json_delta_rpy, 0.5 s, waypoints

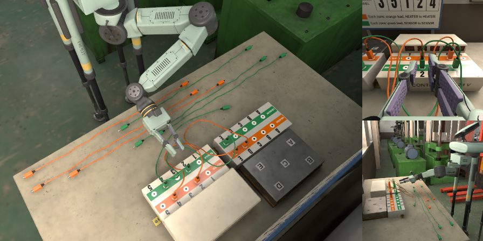R 768 -96 116, 98 0 -22, 0 -100 0, 21. Base. Camera 1114 -344 1009, -41 32 -86, 60 80 1

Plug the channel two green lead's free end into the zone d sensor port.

{"arm": {"position": {"x": -3.7, "y": 1.4, "z": 7.1}, "rotation": {"roll": -0.4, "pitch": -0.4, "yaw": -0.1}}}
